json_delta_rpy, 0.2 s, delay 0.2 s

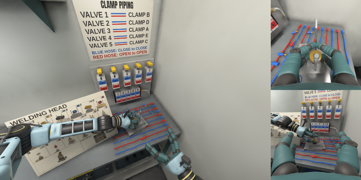R 357 -65 1011, 77 64 7, 64 -77 0, 112, tips 19 -66 131, 19 66 131, -19 66 131, -19 -66 131. L 502 66 930, 56 -66 -50, -76 -65 0, 0, tips 19 5 130, 19 -5 130, -19 -23 131, -19 21 130. Base. Camera 137 14 1471, 77 12 -62, 16 -99 0

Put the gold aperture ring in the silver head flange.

{"left": {"position": {"x": 0.0, "y": 0.4, "z": -0.4}}}
